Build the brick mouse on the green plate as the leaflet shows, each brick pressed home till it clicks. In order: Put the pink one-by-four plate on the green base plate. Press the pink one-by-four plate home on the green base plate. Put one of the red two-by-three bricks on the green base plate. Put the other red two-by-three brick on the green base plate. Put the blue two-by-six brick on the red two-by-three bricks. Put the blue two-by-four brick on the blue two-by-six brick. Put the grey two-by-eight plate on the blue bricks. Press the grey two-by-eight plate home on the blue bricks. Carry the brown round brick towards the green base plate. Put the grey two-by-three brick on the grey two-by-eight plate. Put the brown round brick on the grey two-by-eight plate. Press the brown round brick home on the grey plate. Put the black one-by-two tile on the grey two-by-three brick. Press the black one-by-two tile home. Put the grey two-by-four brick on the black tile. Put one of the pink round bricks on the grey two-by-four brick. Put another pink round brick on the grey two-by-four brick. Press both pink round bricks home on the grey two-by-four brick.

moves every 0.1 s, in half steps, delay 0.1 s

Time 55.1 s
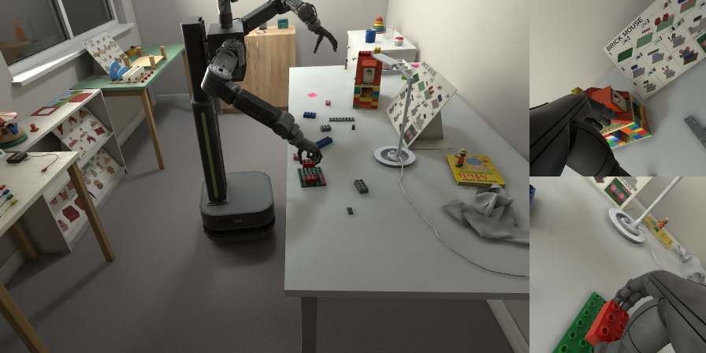C533 R531681551499600502600501503043t513512604i520567605m505567605r492536547l482535543e447601571 L564612695500600500400500491081t513510603i518411604m503410605r489410602l476412586e515565766

hold
hold
R496502502497498499500
R494506501496494500500
R496510500
R496514502496496500500
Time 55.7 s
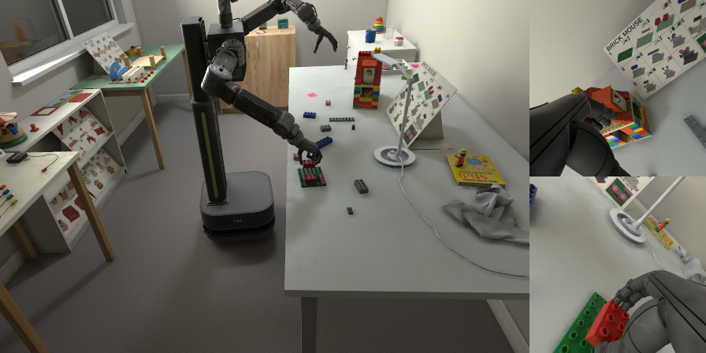C533 R531681551499600501600501504043t513512605i520567605m505567605r492536547l482535543e447601571 L564612695500600500400500491081t513510603i518411604m503410605r489410602l476412586e515565766

R498518501
R498518501
R498516501
R496512502
R496510502
